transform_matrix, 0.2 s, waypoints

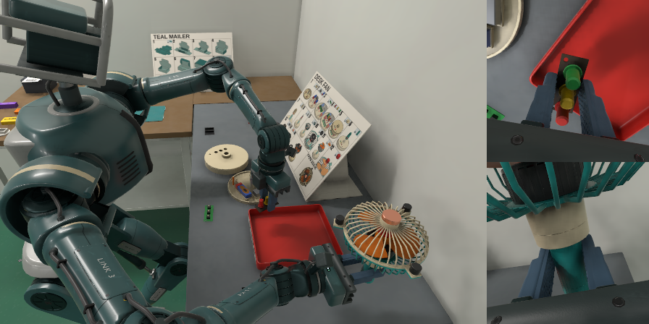R 643 -280 127, 99 13 1, 13 -99 -1, 29. L 463 -33 81, -2 1 -100, 45 -89 -1, 25. Base. Camera 332 -642 673, 8 80 -59, 100 -10 1
right matrix: -0.012 0.126 0.992 0.643 -0.013 -0.992 0.126 -0.280 1.000 -0.011 0.013 0.127; gripper: 0.029
left matrix: 0.892 0.453 -0.015 0.463 0.453 -0.892 0.009 -0.033 -0.009 -0.015 -1.000 0.081; gripper: 0.025
base: 0.000 0.000 0.000

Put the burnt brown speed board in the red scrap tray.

right matrix: -0.014 0.126 0.992 0.642 -0.012 -0.992 0.126 -0.280 1.000 -0.011 0.015 0.128; gripper: 0.000
left matrix: 0.892 0.452 -0.008 0.468 0.452 -0.892 0.005 -0.050 -0.005 -0.008 -1.000 0.063; gripper: 0.000
